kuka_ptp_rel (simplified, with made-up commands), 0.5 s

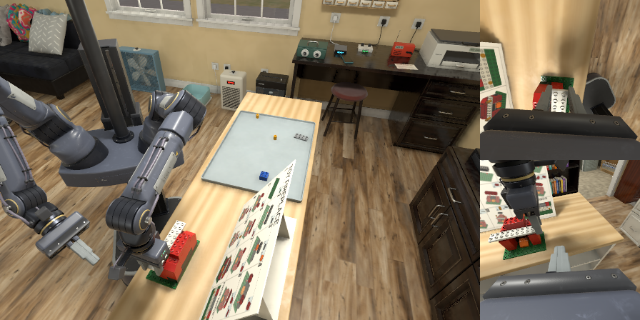R joints -19 41 -20 109 -66 -32 32, 578 -46 127, 61 59 -53, 69 -72 0, 0. L joints 0 63 29 56 -47 77 -4, 620 89 88, 0 0 -100, -60 -80 0, 31. Torso joints 530. Base. Camera 1012 210 765, -72 22 -66, 29 96 0

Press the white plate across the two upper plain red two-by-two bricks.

R: GRIP(1.4)
L: PTP_REL {A1 0.37, A2 0.83, A3 -0.24, A4 -1.20, A5 -0.11, A6 -0.08, A7 -0.99}
L: GRIP(0.5)
